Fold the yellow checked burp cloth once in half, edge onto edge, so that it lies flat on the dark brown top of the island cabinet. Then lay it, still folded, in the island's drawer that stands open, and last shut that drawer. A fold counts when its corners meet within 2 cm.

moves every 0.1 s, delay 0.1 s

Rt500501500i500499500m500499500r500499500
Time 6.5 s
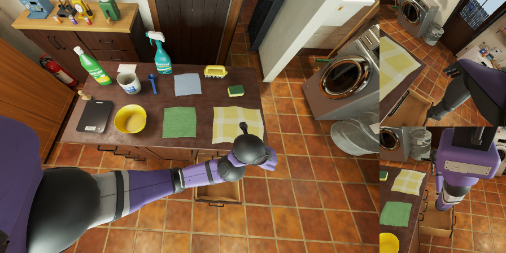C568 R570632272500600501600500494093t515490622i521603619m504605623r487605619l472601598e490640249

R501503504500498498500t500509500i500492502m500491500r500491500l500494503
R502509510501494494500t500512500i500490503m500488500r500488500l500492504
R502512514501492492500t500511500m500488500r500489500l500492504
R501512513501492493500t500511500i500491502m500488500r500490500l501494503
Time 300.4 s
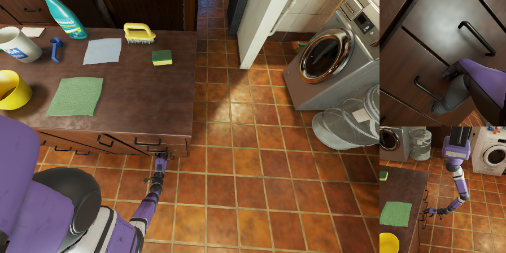C568 R452738285503582557504443582068t515505622i521588623m504589623r487590620l472590604e451637199

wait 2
Ri501507499
R500499498501500500500
R500498491m500502499
R499496479m500500499
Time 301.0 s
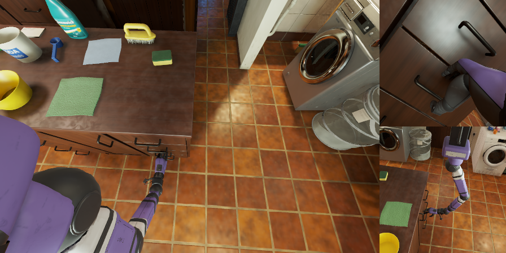C568 R452738284503582557504442582071t515505622i521592622m504591623r487590620l472590604e451637198

R498496464i500499500m500499500
R497495452498501500500i499496501
R496493448496501500500i499495501
R496486451495500500500
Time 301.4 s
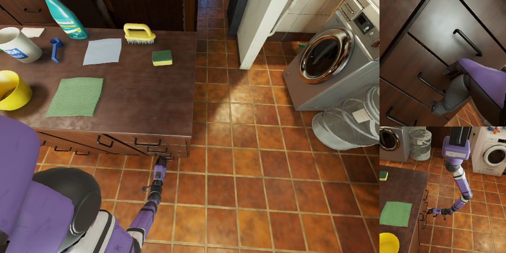C568 R452736271503582556505443582072t515505622i521593622m504590623r487590620l472590604e451633191

R497479457496500500500
R498477467497500500500
R498481478498500501500
R499488489
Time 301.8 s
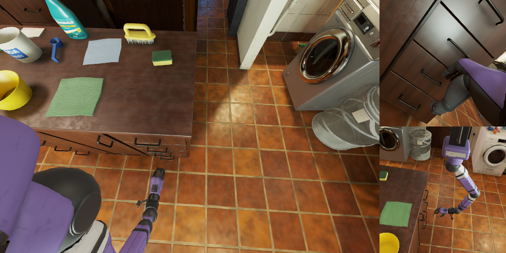C568 R450729253504586551505449586070t515505622i521590623m504590623r487590620l472590604e449621177

R500495496500500500500
R500499500
hold
hold
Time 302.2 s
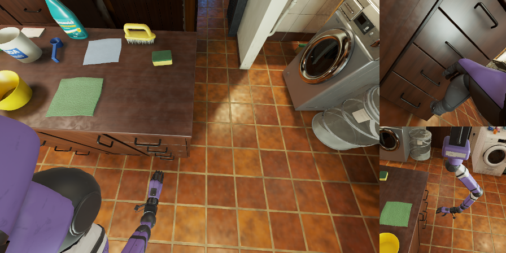C568 R450726250503586550505449586070t515505622i521590623m504590623r487590620l472590604e449618173

hold
hold
hold
hold
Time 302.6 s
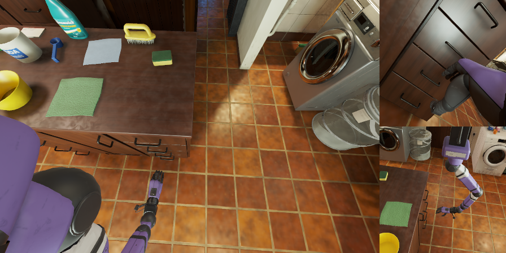C568 R450726250503586550505449586070t515505622i521590623m504590623r487590620l472590604e449618173

hold
hold
hold
hold
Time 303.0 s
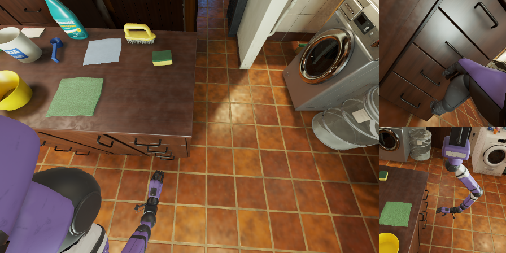C568 R450726250503586550505449586070t515505622i521590623m504590623r487590620l472590604e449618173

done
